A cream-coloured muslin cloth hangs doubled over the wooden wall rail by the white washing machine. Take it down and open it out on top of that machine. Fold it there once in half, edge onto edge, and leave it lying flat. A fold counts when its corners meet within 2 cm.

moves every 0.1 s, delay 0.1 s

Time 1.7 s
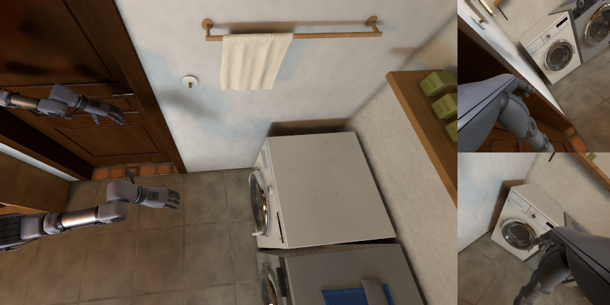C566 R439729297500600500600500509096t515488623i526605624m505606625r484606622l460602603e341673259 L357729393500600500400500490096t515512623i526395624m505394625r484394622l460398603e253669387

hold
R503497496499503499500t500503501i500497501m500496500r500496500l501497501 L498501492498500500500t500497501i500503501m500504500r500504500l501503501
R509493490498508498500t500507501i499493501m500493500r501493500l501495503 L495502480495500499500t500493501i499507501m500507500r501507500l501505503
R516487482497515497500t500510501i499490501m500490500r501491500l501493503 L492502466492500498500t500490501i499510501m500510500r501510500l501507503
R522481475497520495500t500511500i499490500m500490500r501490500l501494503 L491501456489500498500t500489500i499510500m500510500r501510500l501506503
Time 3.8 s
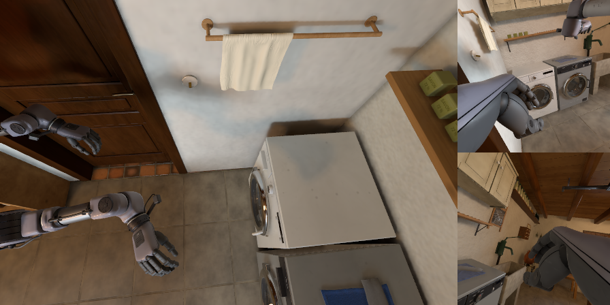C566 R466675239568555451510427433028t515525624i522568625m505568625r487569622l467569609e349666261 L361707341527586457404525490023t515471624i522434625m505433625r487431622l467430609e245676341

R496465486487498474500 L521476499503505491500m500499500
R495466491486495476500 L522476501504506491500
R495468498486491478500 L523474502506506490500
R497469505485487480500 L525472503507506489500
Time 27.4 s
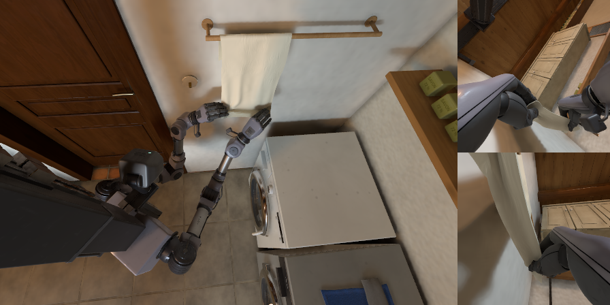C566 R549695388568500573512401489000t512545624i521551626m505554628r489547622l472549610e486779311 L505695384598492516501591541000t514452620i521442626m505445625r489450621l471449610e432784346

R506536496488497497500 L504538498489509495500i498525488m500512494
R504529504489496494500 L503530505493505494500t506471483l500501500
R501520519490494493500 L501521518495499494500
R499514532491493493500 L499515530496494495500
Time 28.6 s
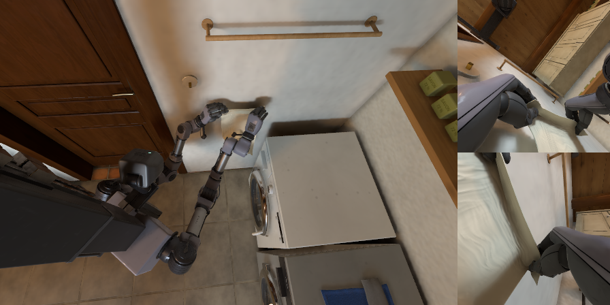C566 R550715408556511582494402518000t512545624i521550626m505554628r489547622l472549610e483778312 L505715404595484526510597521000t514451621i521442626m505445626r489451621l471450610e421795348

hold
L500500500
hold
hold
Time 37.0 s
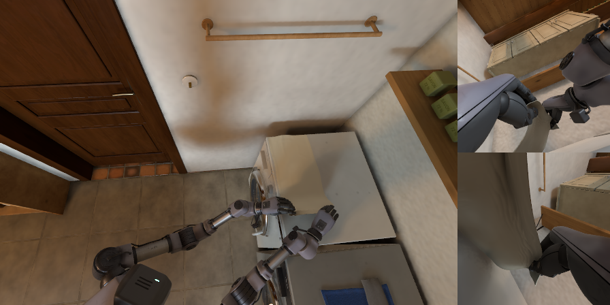C566 R630745288573546551510419558000t512546624i521551626m505555629r489547622l472549610e527753204 L585745284599512488487598488000t514451620i521442626m505444626r489451621l471450610e462778256

B492489500
hold
hold
hold
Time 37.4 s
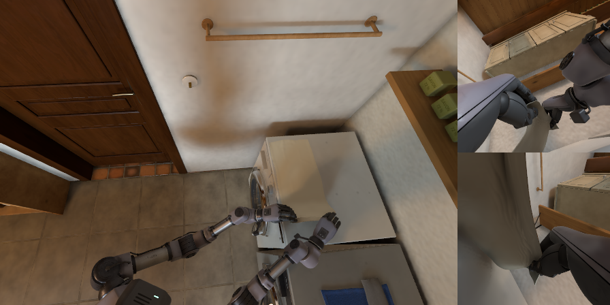C566 R630745281573546551510419558000t512546624i521551626m505555629r489547622l472549610e528753198 L585745277599512488487598488000t514451620i521442626m505444626r489451621l471450610e463778249

hold
hold
hold
hold
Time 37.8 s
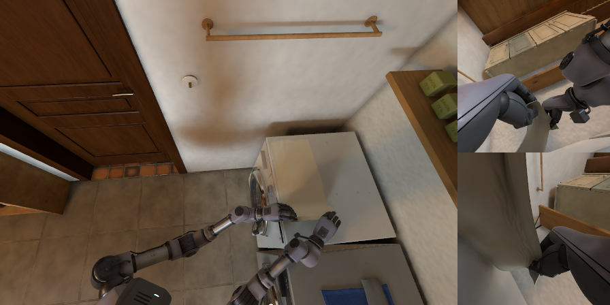C566 R630745282573546551510419558000t512546624i521551626m505555629r489547622l472549610e528753198 L585745278599512488487598488000t514451620i521442626m505444626r489451621l471450610e463778250

hold
L500500500
hold
hold
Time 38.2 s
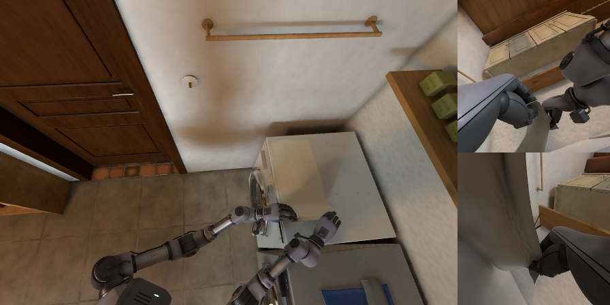C566 R630745282573546551510419558000t512546624i521551626m505555629r489547622l472549610e528753198 L585745278599512488487598488000t514451620i521442626m505444626r489451621l471450610e463778250

R501502499499499501500 L500502499503501501500
R501506496498498503500 L501505497507503503500
R503510493497497505500 L502509495511505505500
R504513491497496507500 L503512493515507507500
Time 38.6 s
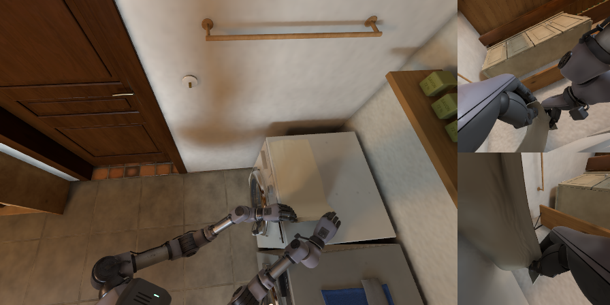C566 R630746282571548552511420559000t511546624i521550626m505555628r489547622l472549610e528753197 L586746277598514487485599493000t514451620i521442626m505444626r489451621l471450610e463777251

R505513491497495507500 L504513492516507508500
R504514491497494506500 L504513492516508508500
R504514491498494506500 L503511493515507508500
R503512493499495505500 L502509495512506507500
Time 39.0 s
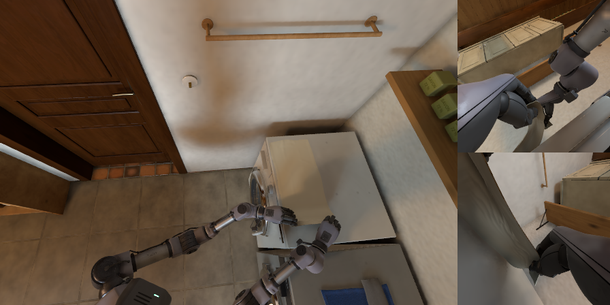C566 R632751278563556554514424563000t511546624i521550626m505555628r489547622l472549610e531753194 L587752274595527482476596516000t514451620i521442626m505444626r489451621l471450610e464772254

R502507495499497503500 L501506496508504505500
hold
hold
hold
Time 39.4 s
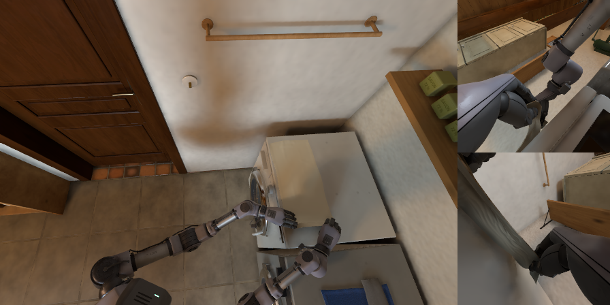C566 R632755276558559556514425565000t511546624i521550626m505555628r489547622l472549610e533751191 L588755272591536481471591529000t514451620i521443626m505444626r489451621l471450610e465767256

hold
hold
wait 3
R500500500500499500500t509538477i498476488m500481490r500501500 Lt506473484i498525489
Rt507527486i499482492m500485492l500501500 L500500500500501499500t504483491i499518492m500509495r500498501l500498500
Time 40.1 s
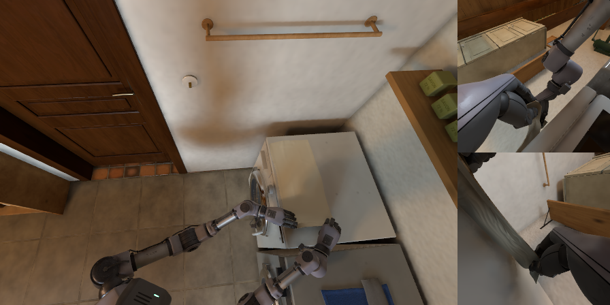C566 R632755276558559556514425565000t511546624i521550626m505555628r489547622l472549610e533751191 L587754272591536481471591529000t514451620i521443626m505444626r489451621l471450610e465767256

R501500500t504506497i500498499m500494496r499506500l499503500 Lt502503501i500506497m500501498r499493501l499495500
Rt504492500i501506499m500503497r499508500l498507500 L499500501t501514504i500499499m500497499r499492500l498493500
Rt504489501i501513501m500505498r499511500l498510500 Lt502516504i500499499r499493500
Rt505489500i501511499m500504497 Lt501515504m500498500l499495500
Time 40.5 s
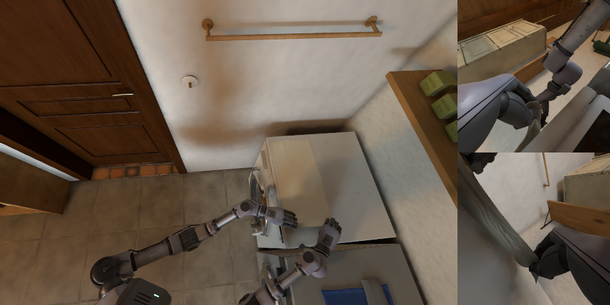C566 R632755276558559556513425565000t512543624i521551625m505556627r489552622l471552610e533750191 L587754272592535480472591529000t514455622i521442626m505443625r489445622l470446609e465767256

Rt502494500i500505499m500502499l499505500 Lt500505501m500499500r500498500l499496500
Rt500499500i500499500 Li500498500m500498500r500498500l499496500
R500500500t499498501i500501501m500502501r500503500l499503500 L500500500t500500499i500497500m500498500r500497500l499496500
R500500498500499501500t499497501i500502501m500504501r500504500l499504500 L498500499499501499500i500498500m500499500r500498500l500498500
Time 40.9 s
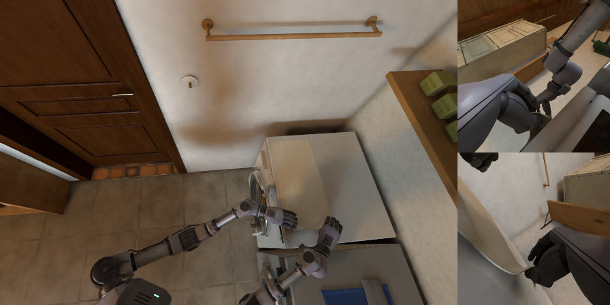C566 R632755276557559556513425565011t516533624i522561625m505559625r488559622l469560610e533750191 L587755272591535480472591529011t515467625i521441625m505441625r488441622l469440609e465767256

R499500490500495500500t499497500i500503500r500504500l499504500 L491501496498503497500t500503500i500496500m500497500r500496500l499497500
R497499482499490499500t500500499i500500499m500501500r500501500l500501500 L484502494497506494500t500502500i500498500m500498500r500498500l500499500
R494497477499488498500t500497500i500502500m500503500r500502500l499503500 L480499493497507492500t500504500i500496500m500496500r500496500l499497500
R492491477499488498500t500499500i500501500m500501500r500501500l500501500 L479494496497507491500t500502500i500498500m500498500r500498500l500498500
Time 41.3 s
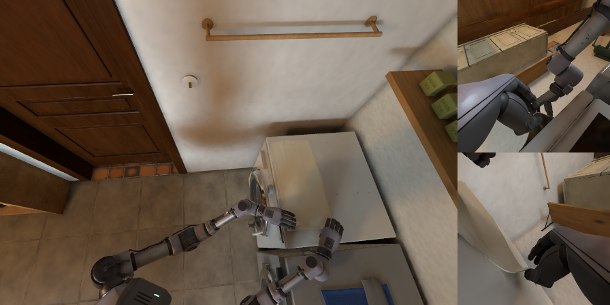C566 R631755273554560560509426566017t515531624i522563625m505563625r488563622l468564610e535753188 L584755271592531475477593528016t515469624i522437625m505438625r488437622l468436609e463771256

R489484477500487497500t500496500i500504500m500504500r500504500l499504500 L476485503498506490500t500503500i500497500m500496500r500497500l499496500
R487477476500486496500t500499500i500501500m500501500r500501500l500501500 L472478509500505489500m500498500l500498500
R483475477499486495500t500496500i500504500m500504500r500504500l499503500 L468473511504505489500t500504500i500497500m500497500r500497500l499497500
R477476480497486494500 L466473511507505491500t500503500m500498500
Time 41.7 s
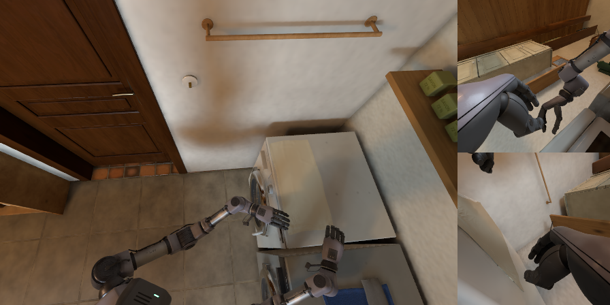C566 R627749263545558568494426567022t515528624i522565625m505566625r488566622l468567610e539758180 L574749271593517467492596527023t515472624i522434625m505434625r488434622l468433609e459778258

R468484491492488497500 L469483511513505500500r500498500
R463494501487491501500 L474497512516504511500
R468501506485497505500 L481508518515500521500
R477505505486504507500 L486516526511495527500
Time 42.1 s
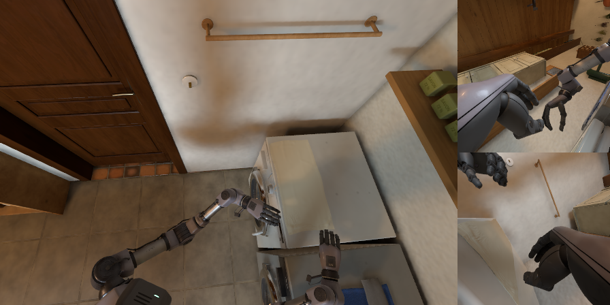C566 R615742259536563568479434572028t515525624i522568625m505569625r487569622l467569610e539761177 L562742276591522464495590543028t515475624i522432625m505432625r487431622l467431609e455780264

R484506502488508509500 L488518530506490528500
R487504500490510509500 L487516533503486527500
R488502499491512509500 L483513537501482526500
R488501497492513508500 L480509540500480525500
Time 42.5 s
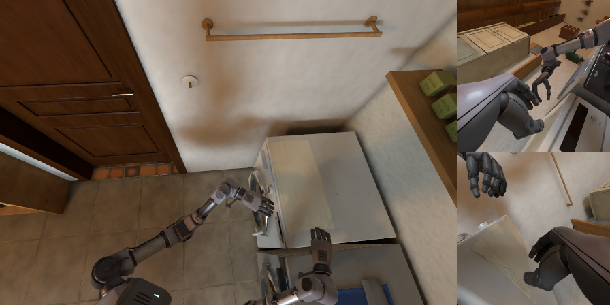C566 R607745259533578553493446584028t515525624i522568625m505569625r487569622l467569610e535764183 L556750288579558478458576549028t515475624i522432625m505432625r487431622l467431609e455778267

R487499494493514508500 L474503541499478522500
R486497491494514508500 L470498541499476520500
R485496489495514508500 L467495538498475517500
R485495488496515507500 L465492537497474515500
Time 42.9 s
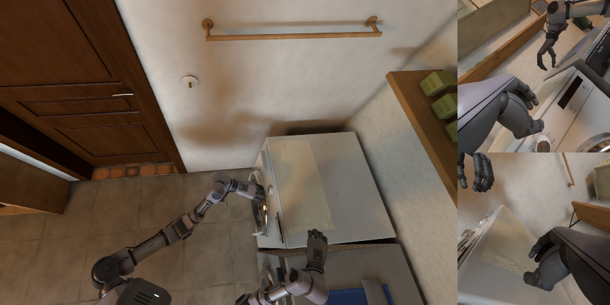C566 R601745257532586539516455588028t515525624i522568625m505569625r487569622l467569610e531767188 L545753306560580499424557530028t515475624i522432625m505432625r487431622l467431609e454776269

R486494487497516507500 L462490535496472512500
R486494487498516507500 L461487533495471510500
R486494485499516508500 L459485530495470508500
R486495484500516508500 L458484527495470506500
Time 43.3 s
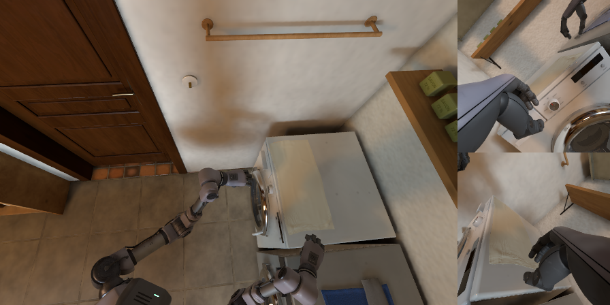C566 R595743251531591528540461583028t515525624i522568625m505569625r487569622l467569610e526769193 L529750321542590513410543493028t515475624i522432625m505432625r487431622l467431609e453774272

R486494484502516507500 L457484524494470503500
R486495484502517507500 L457484521494470502500
R488496486502515506500 L462485516495474500500
R491497489502511505500 L472488510497480500500
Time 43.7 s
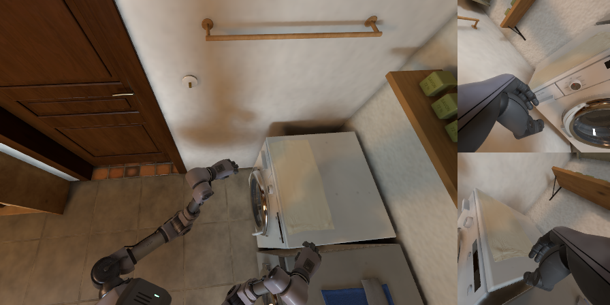C566 R589741244527593524562464570028t515525624i522568625m505569625r487569622l467569610e522771196 L511743332530593520419536453028t515475624i522432625m505432625r487431622l467431609e452772274

R495498494501506503500 L485494505499489500500
hold
hold
hold
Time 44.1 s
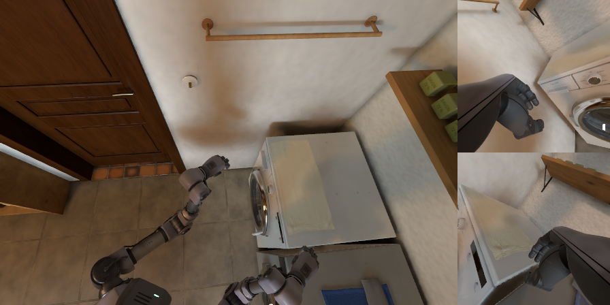C566 R587740241525594523571466562028t515525624i522568625m505569625r487569622l467569610e520771198 L503740335526594523430535437028t515475624i522432625m505432625r487431622l467431609e452772274

hold
hold
B501504497
B504511493
B507519487
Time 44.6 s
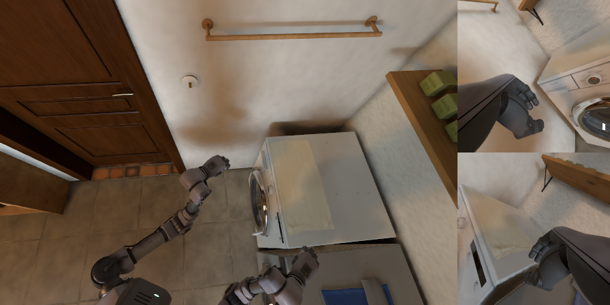C566 R587740241525594523571466562028t515525624i522568625m505569625r487569622l467569610e520771198 L504740335526594523430534438028t515475624i522432625m505432625r487431622l467431609e453771275

B509527482
B512534476
B514541471
B517548467
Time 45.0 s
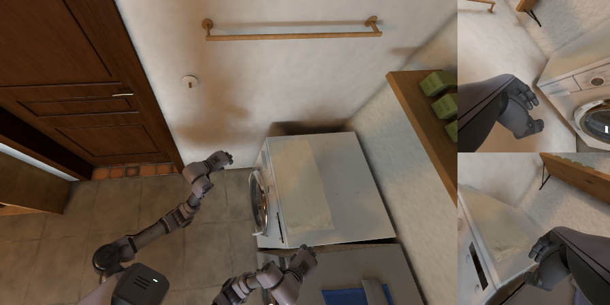C566 R585740243526594522574466558028t515525624i522568625m505569625r487569622l467569610e517771203 L508740342527594521426534442028t515475624i522432625m505432625r487431622l467431609e453771283

B519553463
B522559459
B524563456
B524565455
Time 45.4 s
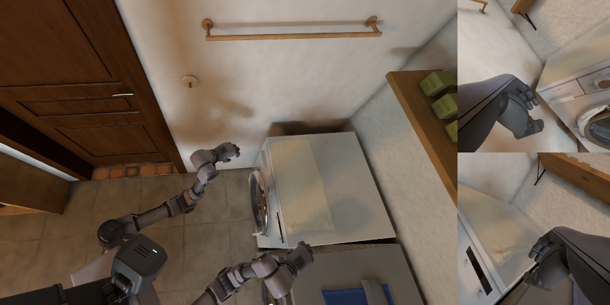C566 R583740247529594519580466550028t515525624i522568625m505569625r487569622l467569610e512771214 L517740353529594518420534450028t515475624i522432625m505432625r487431622l467431609e456771300

B525567453
B526569452
B527571450
B527571450
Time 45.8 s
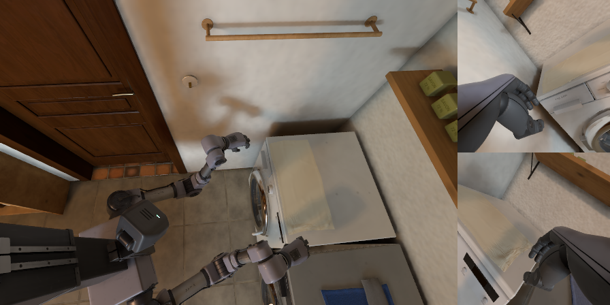C566 R581740252531594515586466538028t515525624i522568625m505569625r487569622l467569610e506771229 L530740367531594514414534462028t515475624i522432625m505432625r487431622l467431609e462771321

B527570451
B525567453
B524564455
B523561457
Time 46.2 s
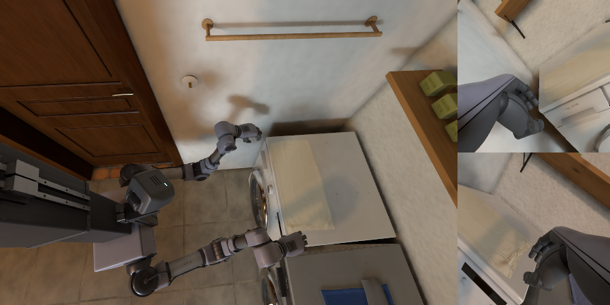C566 R580740258533594510590466526028t515525624i522568625m505569625r487569622l467569610e502771245 L545740378533594510410534474028t515475624i522432625m505432625r487431622l467431609e472771343

B521556460
B519551464
B516545468
B513539473
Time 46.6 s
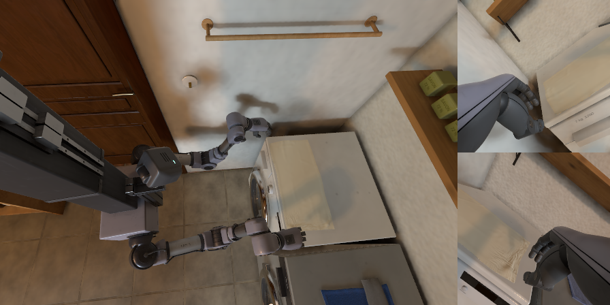C566 R580740262534594507593466516028t515525624i522568625m505569625r487569622l467569610e501771259 L558740386534594506407534484028t515475624i522432625m505432625r487431622l467431609e482771359

B511532478
B508523484
B506516489
B502508495
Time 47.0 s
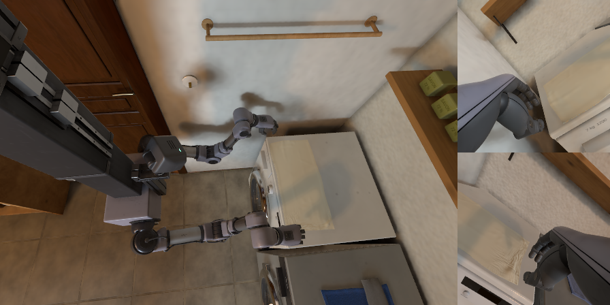C566 R580740265534594505593466510028t515525624i522568625m505569625r487569622l467569610e501771267 L566740389534594504407534490028t515475624i522432625m505432625r487431622l467431609e489771368

hold
hold
hold
hold
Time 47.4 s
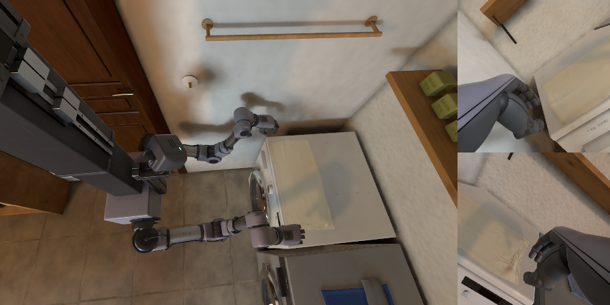C566 R579740264534594504593466510028t515525624i522568625m505569625r487569622l467569610e501771268 L566740389534594504407534490028t515475624i522432625m505432625r487431622l467431609e490771369

hold
hold
hold
hold
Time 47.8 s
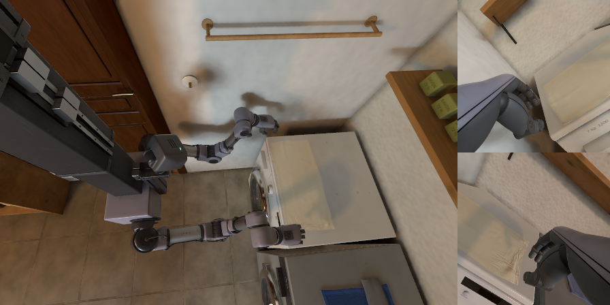C566 R580740265534594504593466510028t515525624i522568625m505569625r487569622l467569610e501771268 L566740389534594504407535490028t515475624i522432625m505432625r487431622l467431609e490772369

hold
R500505500501500495500t500499500i500501500m500501500r500501500l500502500 L500505496501500495500t500501500i500499500m500499500r500499500l500499500
R499512500501500490500 L500511492501500490500t500502500i500498500m500498500r500498500l500498500
R497519499501500485500t500497500i500503500m500503500r500503500l499503500 L499519487501501486500i500497500m500498500r500498500l499498500
R497523499502501482500t500499500i500501500m500501500r500501500l500501500 L499522485502501482500t500502500m500498500
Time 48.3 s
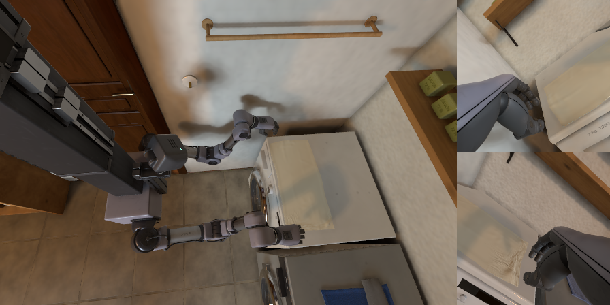C566 R580742265540591505591460510029t515525624i522569625m505569625r487570622l467570610e499776268 L567742388541591504409541490029t515475624i522431625m505431625r487430622l467430609e488776367

R498525499502501481500t500496500i500504500m500504500r500504500l499504500 L500524485502500481500t500503500i500497500m500497500r500497500l499497500
R499526500502500482500t500498500i500501500m500501500r500501500l500501500 L500525486502500482500t500502500m500498500r500498500l500498500
R500525500502500485500t500495500i500504500m500504500r500504500l499504500 L501525488502500485500t500504500i500497500m500496500r500496500l499496500
R501524500502500488500t500499500i500501500m500501500r500501500l500501500 L501523491502500489500t500502500i500499500m500498500r500498500l500498500
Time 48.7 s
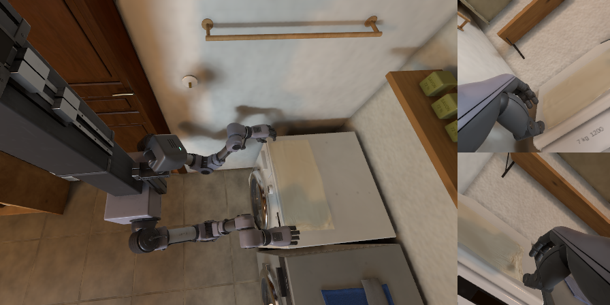C566 R580751264562578506578438508036t515522624i523572625m505573626r487573622l466573610e487794268 L567751382562578506422562492035t515478624i523428625m505428625r487427622l467427609e477793358

R501521500501500493500t500496500i500504500m500504500r500504500l499504500 L502520495501500494500t500503500i500498500m500498500r500498500l499498500
R502519500t500496500i500504500m500504500r500504500l499504500 L503519499500500497500m500499500
R503517500 L503517501
R503516500 L503516501
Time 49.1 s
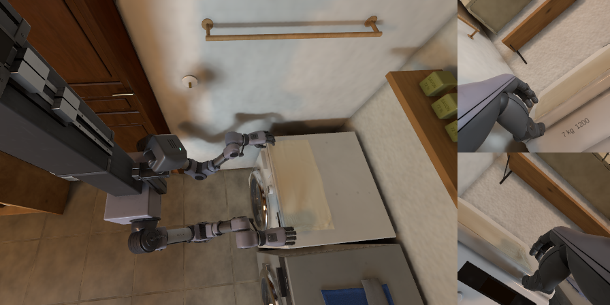C566 R580760264570571507570429507043t515518624i523576625m505576626r487577622l466577610e478803267 L568759380570571507430571493041t515481624i523425625m505425625r487425622l466425609e468801353

R503515500 L502514500
R502511500 L502511500
R501506500 L501506500
R501503501 L501503500
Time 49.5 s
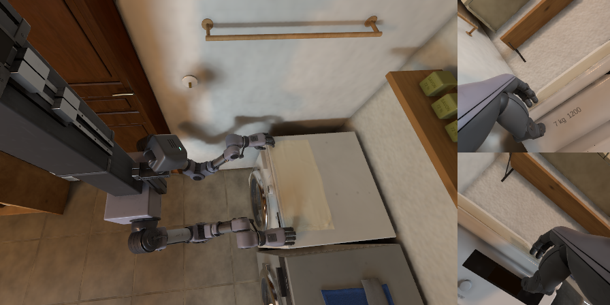C566 R581765264570571507570429507047t515516624i523578625m505578626r486578622l465579610e475806266 L569765380570571507430571493042t515482624i523425625m505424625r487425622l466424609e465804354

hold
Rt501500500
R500502500m500498499
R498503500500500500500 L498503500500501500500m500502500
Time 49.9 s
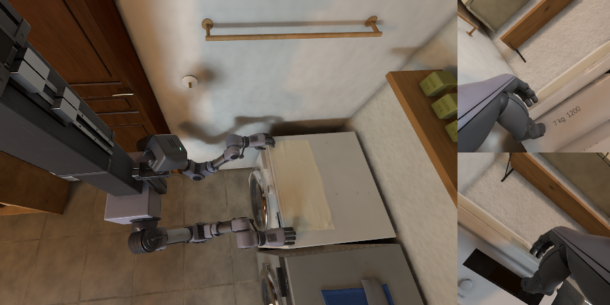C566 R582765264571570507570429507049t515515624i523579625m505579626r486578622l465579610e475806266 L569765380571570507430571493043t515482624i523424625m505423625r487425622l466424609e465804354

R495503500500500499500 L496503500500502499500
R491504499500501497500t500501500i500498500m500497500 L493503500500503498500
R487504499501501496500t500504500m500499500r500497500l500498500 L491504500501503497500i500502500
R487505499501500494500t500501500i500498500m500498500r500500499l500500499 L490505500501503494500m500503499
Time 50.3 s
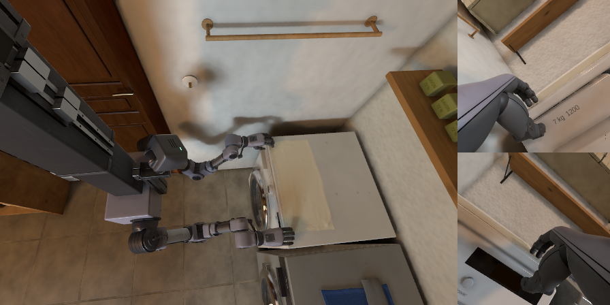C566 R580766264573568507567426506049t515516624i523579625m505580625r486578622l465579610e473808267 L568765380573568505432573495043t515482624i523424625m505423626r487425622l466424609e463806355

R488505499501500492500t500501500m500498500r500498500 L491505500500504492500t500499500r500501500l500501500
R492504499501500491500i500499500m500499500r500498500l500498500 L494504500500503491500t500498500i500501500m500501500r500503500l501503500
R497503500501500491500t500508499i500496500m500498500r500497500l501496500 L497504500501502491500t501490499i500505500m500503500r500504500l501504500
R501502500501500490500t500501500i500498500r500499500l501497500 L500503500501501490500t500498500i500503500r500502500l500502500
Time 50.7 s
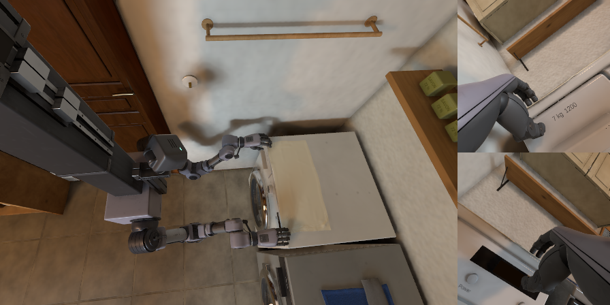C566 R576767264580559508559419505047t515517624i523580626m505580625r487576622l466577609e466812267 L565766380581559503441581498042t515480624i523423625m505423625r487427622l466426609e457810357

R502501500501500489500t500503500i500495500m500495500l501496500 L502502500500501489500t500498500i499505500m500505500r500502500l500502500
R502501500501500489500t500502501i499495500m500495500 L502502500500501489500i499506500m500505500r500502500
R503500500501500490500t500503500i499495500m500495500l501496500 L502501501500501490500t500498501i499506500m500505500r500503500l501503500
R503499500501500492500t500504500i499494500m500495500l501496500 L503501501500501492500t500499500i500503499m500503499r500503500
